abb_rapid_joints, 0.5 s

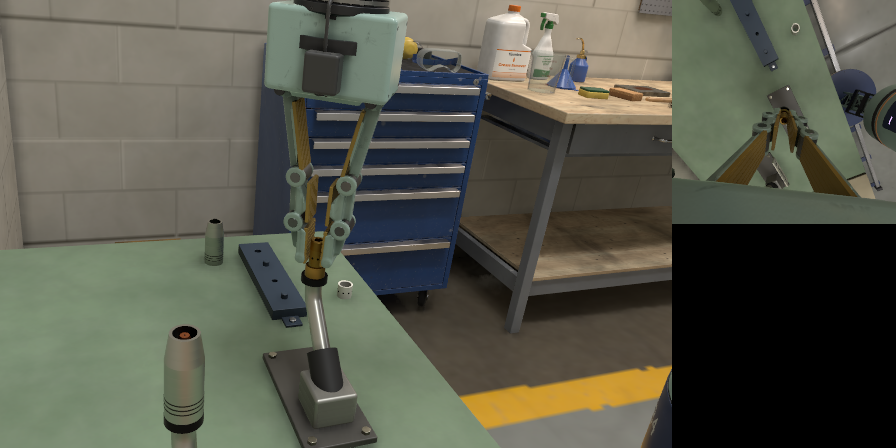R joints -9 24 136 0 20 -91, 528 82 180, 0 0 -100, -98 -17 0, 15. Torso joints 162. Camera 295 646 461, 33 -86 -39, -91 -39 11
MoveAbsJ [-9.3,24.0,136.4,0.3,19.9,-91.0], vmax, fine, tool0;
g_MoveTo 14.6;
Set_torso [162.3];

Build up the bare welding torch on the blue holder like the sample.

MoveAbsJ [-9.2,23.9,136.5,0.9,19.5,-45.7], vmax, fine, tool0;
g_MoveTo 8.9;
